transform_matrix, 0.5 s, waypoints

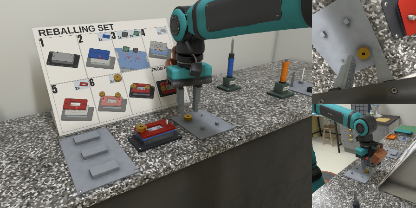R 658 123 948, 0 1 -100, -5 100 1, 33. Camera 81 338 1228, 90 -19 -40, -22 -97 -3
matrix: -0.999 -0.054 0.001 0.658 -0.054 0.999 0.006 0.123 -0.001 0.006 -1.000 0.948; gripper: 0.033

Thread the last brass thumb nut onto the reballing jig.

matrix: -0.966 -0.258 -0.001 0.659 -0.258 0.966 0.005 0.120 0.000 0.005 -1.000 0.941
